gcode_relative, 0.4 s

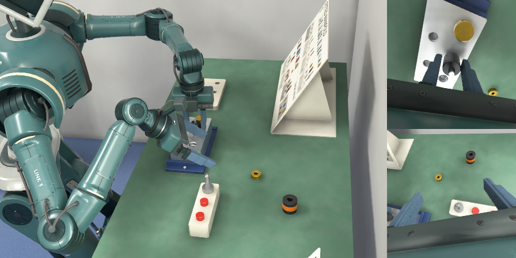R 467 -265 1035, 76 9 -64, 11 -99 0, 110. L 447 -41 945, 0 -1 -100, 99 -14 0, 35. Base. Camera 460 -1263 1799, -1 82 -58, 100 -4 -8

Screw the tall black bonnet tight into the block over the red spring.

T2 G91 G1 X-0.2 Y-0.3 Z0.1 A0.1 B-0.1 C-22.5 S16.4
